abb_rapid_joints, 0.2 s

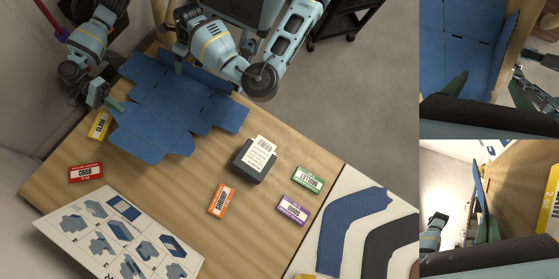R joints 49 21 -20 58 107 -78 -30, 557 -147 882, 12 97 -21, 45 -24 -86, 2. L joints 86 4 -100 116 58 -93 24, 275 -49 881, 16 0 -99, -99 1 -16, 88. Torso joints 480. Base. Camera 742 265 1766, -27 -10 -96, -48 88 4
T_ROB_R: MoveAbsJ [49.1,21.0,-20.4,58.3,106.5,-77.6,-29.5], vmax, fine, tool0;
T_ROB_R: g_MoveTo 2.2;
T_ROB_L: MoveAbsJ [85.5,3.6,-99.6,116.3,58.4,-93.3,24.0], vmax, fine, tool0;
T_ROB_L: g_MoveTo 88.4;
Set_torso [480.4];
Set_base [0.0,0.0,0.0];

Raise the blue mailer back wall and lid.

T_ROB_R: MoveAbsJ [49.1,21.0,-20.5,58.3,106.3,-77.6,-29.9], vmax, fine, tool0;
T_ROB_R: g_MoveTo 0.0;
T_ROB_L: MoveAbsJ [87.4,5.0,-98.1,118.5,61.6,-94.0,24.1], vmax, fine, tool0;
Set_base [-0.2,0.0,0.0];
